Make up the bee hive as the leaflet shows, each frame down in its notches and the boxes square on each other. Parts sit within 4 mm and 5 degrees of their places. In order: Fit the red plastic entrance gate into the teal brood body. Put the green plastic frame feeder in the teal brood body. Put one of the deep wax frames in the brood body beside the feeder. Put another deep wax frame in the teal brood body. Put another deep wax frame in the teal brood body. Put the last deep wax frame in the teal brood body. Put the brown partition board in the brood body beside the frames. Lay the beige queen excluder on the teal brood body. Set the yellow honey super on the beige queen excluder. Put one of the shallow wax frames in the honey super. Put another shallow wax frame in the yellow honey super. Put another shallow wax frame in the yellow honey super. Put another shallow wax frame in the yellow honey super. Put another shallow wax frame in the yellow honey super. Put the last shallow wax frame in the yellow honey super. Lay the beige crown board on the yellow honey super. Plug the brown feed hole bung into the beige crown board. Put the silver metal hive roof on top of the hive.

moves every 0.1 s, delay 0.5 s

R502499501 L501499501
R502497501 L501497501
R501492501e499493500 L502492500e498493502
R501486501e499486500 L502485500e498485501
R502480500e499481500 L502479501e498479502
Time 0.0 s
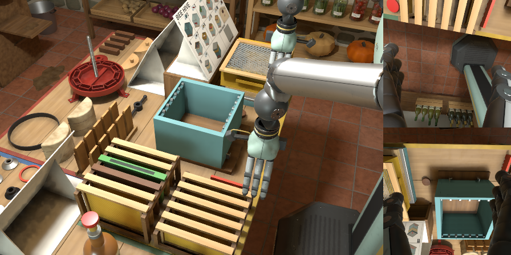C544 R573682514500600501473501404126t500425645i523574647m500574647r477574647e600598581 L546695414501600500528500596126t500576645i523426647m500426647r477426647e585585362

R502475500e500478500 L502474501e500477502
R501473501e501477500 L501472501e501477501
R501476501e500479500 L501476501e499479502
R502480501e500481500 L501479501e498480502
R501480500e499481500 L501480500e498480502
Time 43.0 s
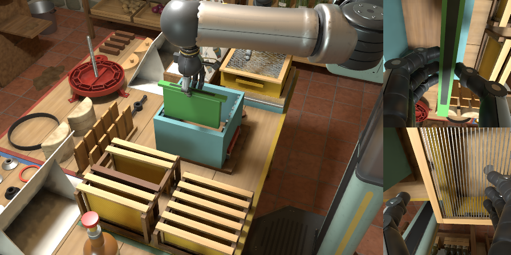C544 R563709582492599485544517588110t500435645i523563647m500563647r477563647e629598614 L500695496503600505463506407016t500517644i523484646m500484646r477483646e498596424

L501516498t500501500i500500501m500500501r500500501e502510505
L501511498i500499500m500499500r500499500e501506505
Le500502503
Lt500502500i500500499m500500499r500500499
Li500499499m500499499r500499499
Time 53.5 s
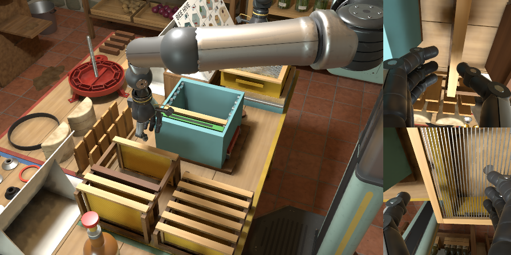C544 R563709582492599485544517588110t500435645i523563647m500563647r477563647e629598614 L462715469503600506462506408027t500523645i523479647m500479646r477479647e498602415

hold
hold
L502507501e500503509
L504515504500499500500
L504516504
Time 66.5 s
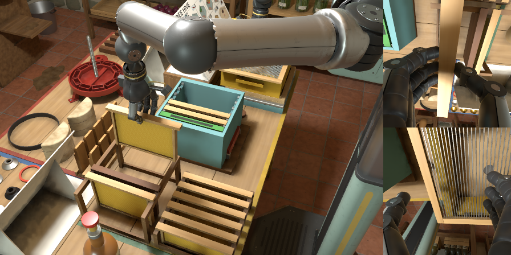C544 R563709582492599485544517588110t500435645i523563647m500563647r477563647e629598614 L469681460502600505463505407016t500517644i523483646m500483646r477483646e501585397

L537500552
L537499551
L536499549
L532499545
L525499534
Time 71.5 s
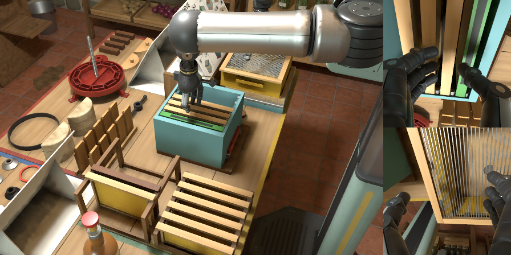C544 R563708582492599485544517588110t500435645i523563647m500563647r477563647e629597614 L496713500503600505464506407027t500524645i523479646m500479647r477479646e499602431

L464500447e502498473
L464500447e503497477
L464500447500501501500e503501479
L465500449e504508481
L465500448500500500500e504508487
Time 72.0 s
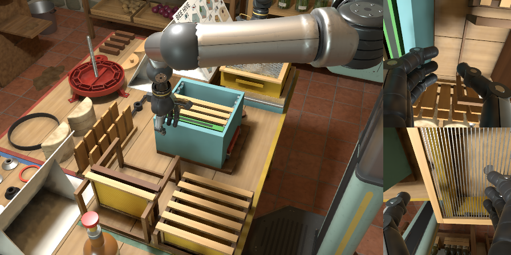C544 R563709582492598485544517588110t500435645i523563647m500563647r477563647e629598614 L476714472503600505463506407027t500523645i523479646m500479647r477479646e498599410

L469501453e502505496
L473502460e501507501
L483508474e500515505
L492515486e501518508
L497513494
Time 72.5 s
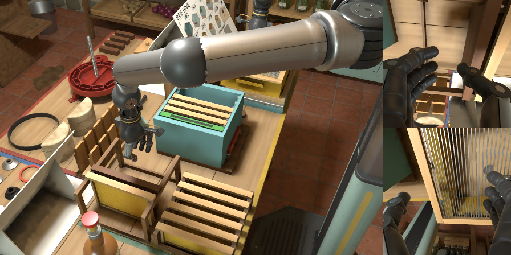C544 R563709582492599485544517588110t500435645i523563647m500563647r477563647e629598614 L455714444503600505463506407027t500523645i523479646m500479647r477479646e500600398

L500504498
L502500499
hold
L501499500
L501504501
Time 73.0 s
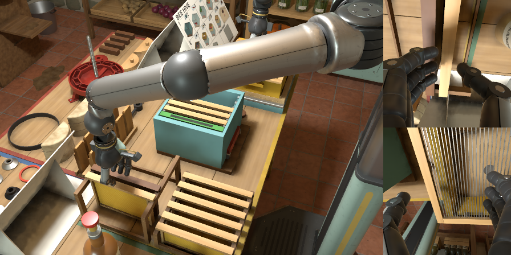C544 R563709582492599485544517588110t500435645i523563647m500563647r477563647e629597614 L444719428503600505463506407027t500523645i523479646m500479647r477479646e501606399

L502511502500501500500
L502515503
L502516502501501501500
L501514501
L502511500
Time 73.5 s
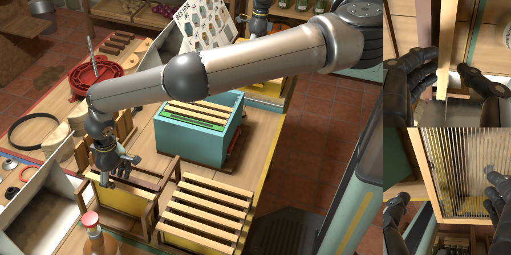C544 R563708582492599485544517588110t500435645i523563647m500563647r477563647e629597614 L444720428503600505463506407027t500523645i523479646m500479647r477479646e501607399

L502508501t500497500i500502500m500503500r500503500
Lt500496500i500503500m500504500r500504500
Lt500496500m500504500
L501500499t500496501i500503501m500504501r500504501
Lt500501500i500503501m500499500
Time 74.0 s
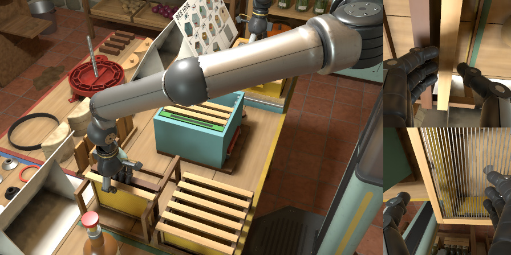C544 R563708582492599485544517588110t500435645i523563647m500563647r477563647e629597614 L444728429502600506461506408026t500523645i523480646m500480646r477479646e501612402

Lt500499500i500499501m500501500r500500499
Lt500489496i500503499m500505498r500504498
L501494499t500481492i500507497m500509497r500508497
L502484499t500478490i500510496m500511496r500511496
L501467499t500480491m500512496
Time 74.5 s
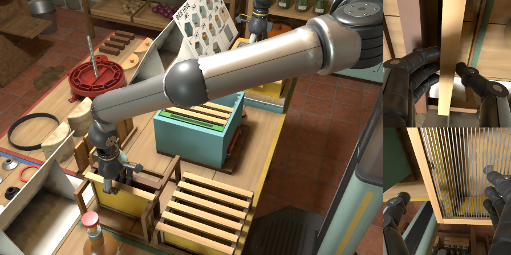C544 R563709582492599485544517588110t500435645i523563647m500563647r477563647e629597614 L444730430502600506461507408020t500521645i523483647m500483647r477483647e501613403

L501451499i500511496m500513496r500512496
L502440499
L502433500e501460486
L503435501
L504438503
L511453513
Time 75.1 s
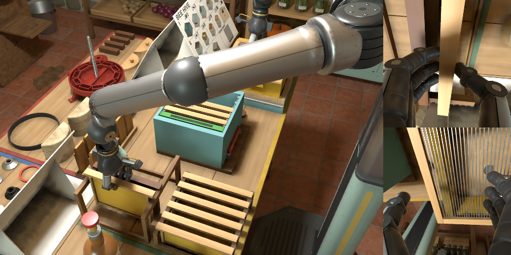C544 R563709582492599485544517588110t500435645i523563647m500563647r477563647e629597614 L444720429502600506461506408016t500518644i523484646m500484646r477484646e501604396

L520470527
L528485540
L535494550e495495518
L539498555
L539499555t500482492m500512495r500511496
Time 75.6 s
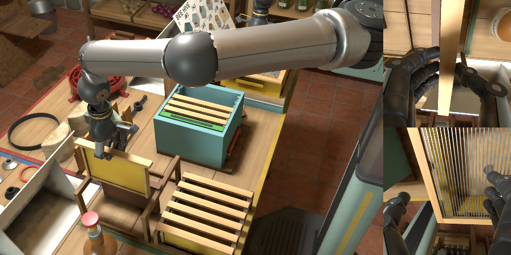C544 R563709582492599485544517588110t500435645i523563647m500563647r477563647e629597614 L447684432502600506461506408016t500518644i523484646m500484647r477484646e503586388

L540500555
L540500556e493501536
L540499556500499499500e493502541
L539499555e495502543
L540500556e497502545
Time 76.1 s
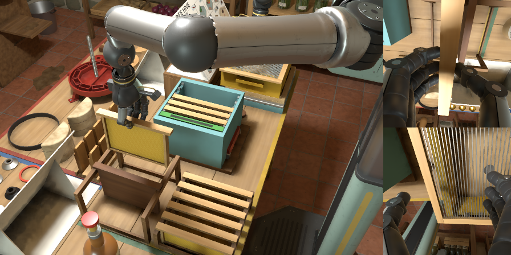C544 R563709582492599485544517588110t500435645i523563647m500563647r477563647e629597614 L463680456502600505461506408016t500518644i523484646m500484647r477484646e501584396

L539500554501500500500e501499548
L539498555e505494552
L539499553e509498555
L539499553e512503555
L537499551e515504552
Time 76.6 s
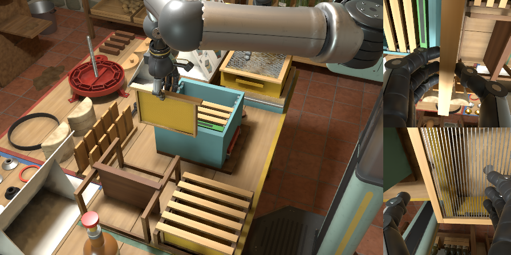C544 R563709582492599485544517588110t500435645i523563647m500563647r477563647e629597614 L484681487502600505462506408016t500518644i523484646m500484646r477484646e498585418

L531499543t500481492i500512495
L522499530
L512499515
L505499504
hold
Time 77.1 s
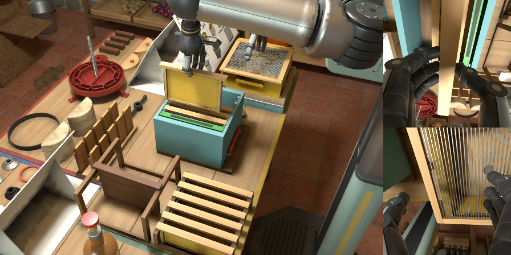C544 R563709582492598485544517588110t500435645i523563647m500563647r477563647e629598614 L507681521502600505462506408016t500518644i523484646m500484646r477484646e504584447

hold
L501500499
L501508499
L501520499
L500533498
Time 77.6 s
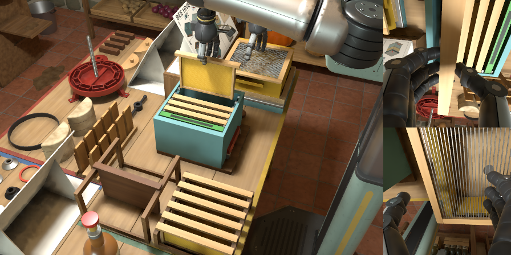C544 R563709582492598485544517588110t500435645i523563647m500563647r477563647e629598614 L514681530502600506462506408016t500518644i523484646m500484646r477484646e507585455

L499544497500499501500
L500548497e504528510
L501547498e506528509
L501540498501500501500e505527507
L501533498e506521507
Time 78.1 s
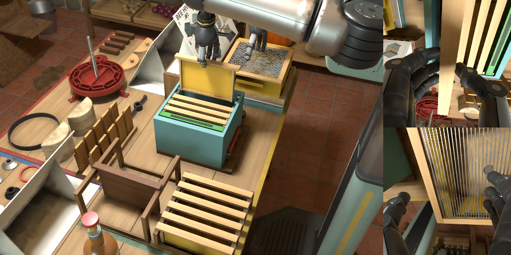C544 R563709582492598485544517588110t500435645i523563647m500563647r477563647e629598614 L514687530502600506462506408016t500518644i523484646m500484646r477484646e507591456

L500523498
L500518498t500486495i500508497m500509497r500509497
L501515498t500495498i500503499m500503499r500503499
L501512499t500501500i500499500m500499500r500499500
L501507499
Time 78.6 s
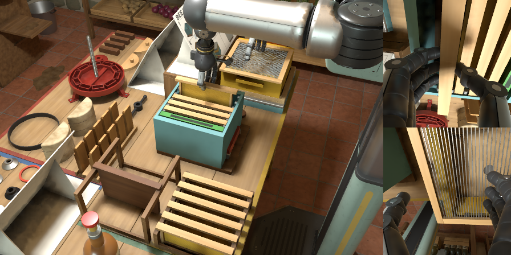C544 R563709582492598485544517588110t500435645i523563647m500563647r477563647e629598614 L513714529501600506463506407016t500518644i523484646m500484646r477484646e510605460

Lt500501500i500499500m500499500r500499500
Lt500502500
Lt500504500i500498500m500498500r500498500
hold
L499498497t500505500m500498499r500498499
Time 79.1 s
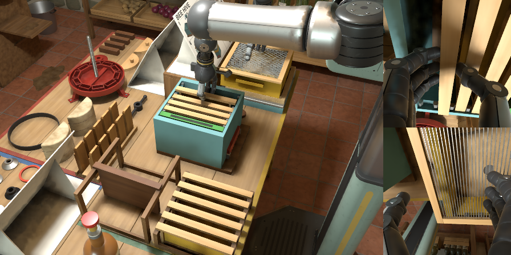C544 R563709582492599485544517588110t500435645i523563647m500563647r477563647e629597614 L514722530501600506463506407019t500519644i523482646m500483647r477482647e512610462

L499488496t500506501m500499500r500499500
L497478493
L490479484m500499500
L482485472t500500501i500499500
L472492459r500499500e483488465
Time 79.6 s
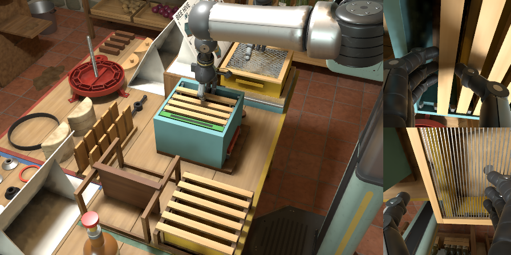C544 R563709582492599485544517588110t500435645i523563647m500563647r477563647e629597614 L514722530501600506463506407021t500519643i523480646m500480647r477480647e511610461

L465497448e482491458
L462499443e485491453
L461499443
L461500443
L463501443499501499500
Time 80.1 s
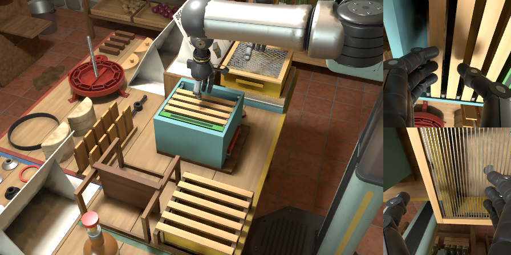C544 R563709582492598485544517588110t500435645i523563647m500563647r477563647e629597614 L507714521501600506463506407027t500524645i523480647m500479646r477479647e504603449

L461500443e497493465
L460500442
L461499443
L462499443
L461500443e503506474
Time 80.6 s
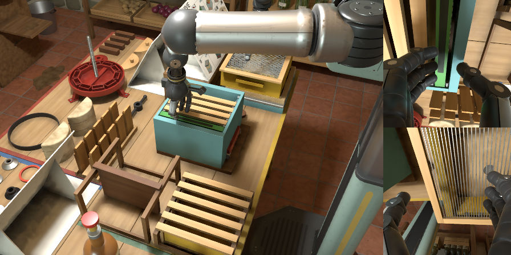C544 R563709582492599485544517588110t500435645i523563647m500563647r477563647e629597614 L483714487502600506462506408027t500523645i523479647m500479646r477478647e498599423

L462501444e502511479
L466502449499500500500e503512487
L472503458
L483511473
L492516486
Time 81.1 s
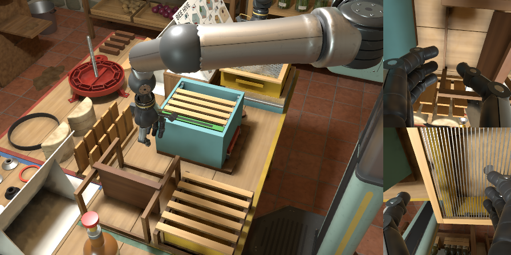C544 R563709582492598485544517588110t500435645i523563647m500563647r477563647e629598614 L463714459502600506462506408027t500523645i523479647m500479646r477478647e499598404

L498511496
hold
hold
hold
L502507502
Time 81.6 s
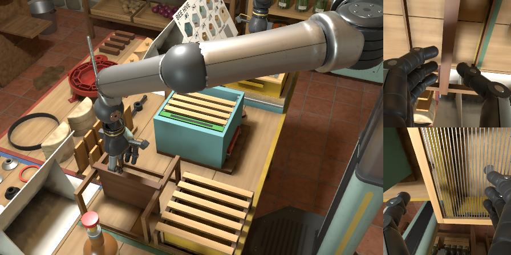C544 R563708582492599485544517588110t500435645i523563647m500563647r477563647e629597614 L448718438503600505462506408027t500523645i523479647m500479646r477478647e500604401

L503514505
L504517506500501500500
L503515504
L502512501
L502510500t500498500i500502500m500501500r500502500
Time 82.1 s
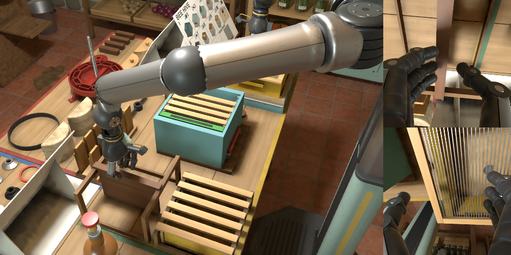C544 R563708582492599485544517588110t500435645i523563647m500563647r477563647e629597614 L448720437502600505462506408027t500523645i523479647m500479646r477478647e500605402

L501506499t500495500i500505500m500504500r500505500
Lt500495500r500505500
Lt500495500i500505500m500504500r500505500
L501499499500500500500t500499500i500499500m500505500r500501500
Lt500491496i500505498m500504498r500505498
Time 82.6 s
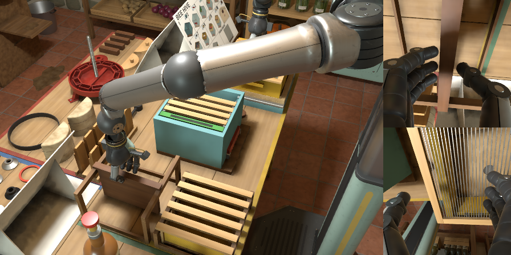C544 R563709582492599485544517588110t500435645i523563647m500563647r477563647e629597614 L449729440502600505461506408026t500523645i523479647m500479646r477479647e500611406

Lt500482492i500509496m500508497r500509496
L501498499t500479490i500511496m500509496r500511496
L501489500t500480491i500511496
L501478500t500479490i500512496m500511496r500512496
L502462499
L502447499
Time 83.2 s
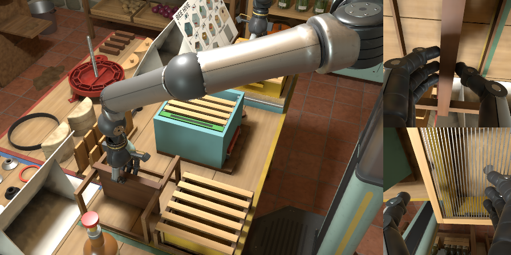C544 R563709582492599485544517588110t500435645i523563647m500563647r477563647e629597614 L449730440503600505461506408017t500518645i523483646m500483646r477483646e500612406

L501436499e500460486
L502433499
L503435501
L505441505
L512458516500501499500
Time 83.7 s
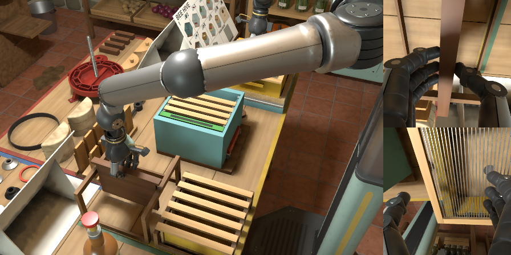C544 R563709582492599485544517588110t500435645i523563647m500563647r477563647e629597614 L449718440502600505461506408017t500517644i523483646m500483646r477483646e500602400

L520473529
L528488541500501499500e497492517
L534496551500502500500e495496525
L538499555500502500500e494500529
L538499556500502500500e494500534
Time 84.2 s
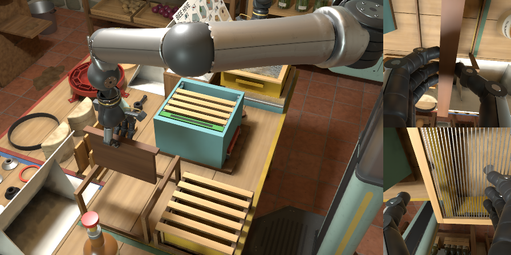C544 R563709582492599485544517588110t500435645i523563647m500563647r477563647e629597614 L450685441502600505461506408016t500517644i523483646m500483646r477483646e502584393

L537500555500502500500
L537499554501502499500
L536499553501502499500
L533499548500502500500
L527499538
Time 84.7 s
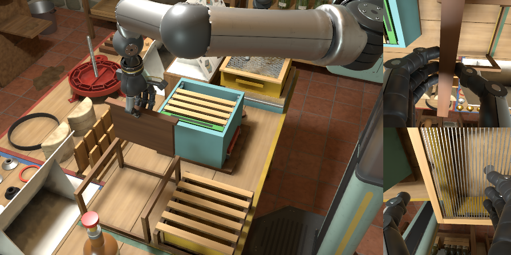C544 R563708582492599485544517588110t500435645i523563647m500563647r477563647e629597614 L467681467502600505459505409016t500517644i523483646m500483646r477483646e500581405

L518499524501501500500e502501522
L509499510e502498513
hold
hold
hold
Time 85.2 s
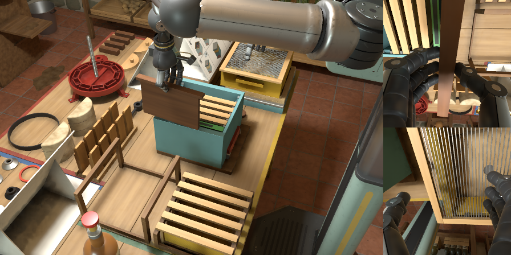C544 R563709582492599485544517588110t500435645i523563647m500563647r477563647e629597614 L486681496503600504455505411016t500517644i523483646m500483646r477483646e499584426

hold
hold
B500497501
B498489502
B495478505
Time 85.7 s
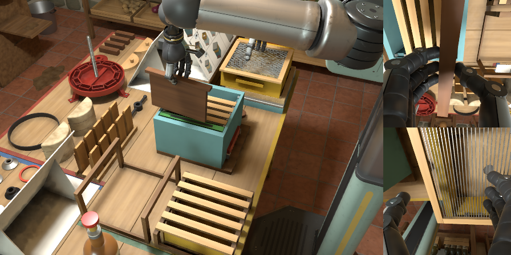C544 R563708582492599485544517588110t500435645i523563647m500563647r477563647e629598614 L489681501503600505455506411016t500517644i523483646m500483646r477483646e499583428

B492467508
B491458510
B489450511
B488445512
B488444512
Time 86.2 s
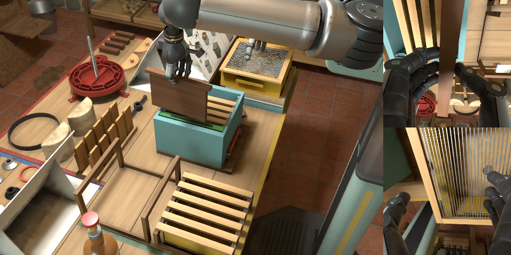C544 R563708584493599485544517588110t500435645i523563647m500563647r477563647e631598618 L490681502503600505455506411016t500517644i523483646m500483646r477483646e502583432

B489445512
B489448512
B490455511
B491461509
B494471506
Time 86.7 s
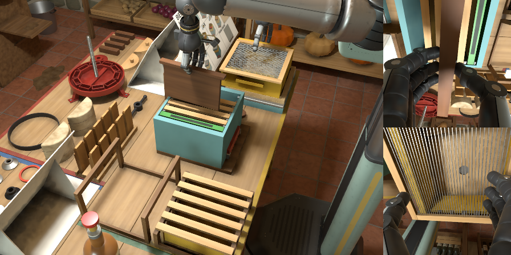C544 R575709607493598484539517590110t500435645i523563647m500563647r477563647e639598641 L505681522503600505459506409016t500517644i523483646m500483646r477483646e519583450

B496482504
hold
hold
hold
hold
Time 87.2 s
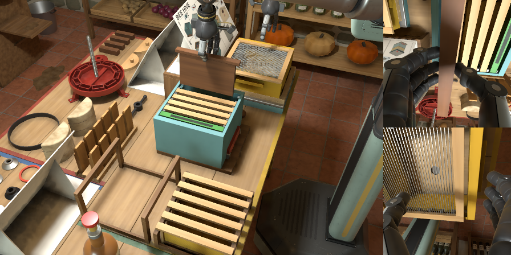C544 R583709624493598484536517592110t500435645i523563647m500563647r477563647e646598662 L516681537503600505462506408016t500517644i523483646m500483646r477483646e533583466

hold
hold
hold
hold
hold
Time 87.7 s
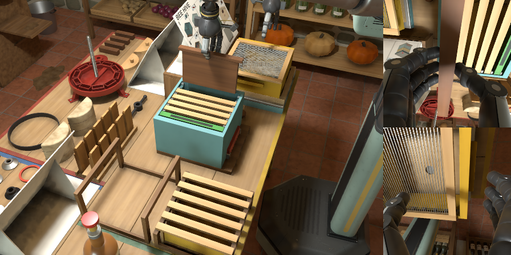C544 R583708625494599484536517592110t500435645i523563647m500563647r477563647e646598663 L516681537503600506463506407016t500517644i523483646m500483646r477483646e534583467

L500500497
L500507496
L500517495
L500530496
L500541497
